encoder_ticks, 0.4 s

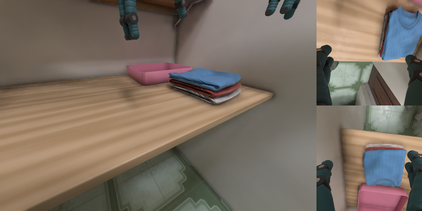R joints 113 77 -62 95 100 -105 -86, 530 -286 1031, 7 -3 -100, -65 75 -7, 126, tips 0 -75 146, 12 74 146, -12 74 147. L joints 153 56 -110 113 -66 53 31, 470 11 1003, 22 -24 -95, 64 -69 33, 126, tips 0 75 145, 12 -73 147, -12 -74 147. Torso joints 397. Base. Head 2 28. Camera 189 3 951, 88 3 -47, 3 -100 0
3334,2928,1339,3125,3183,859,1073,126,0,-75,146,12,74,146,-12,74,147,3789,2684,802,3330,1299,2653,2402,126,0,75,145,12,-73,147,-12,-74,147,397,0,0,2048,2070,2367

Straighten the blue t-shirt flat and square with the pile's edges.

done
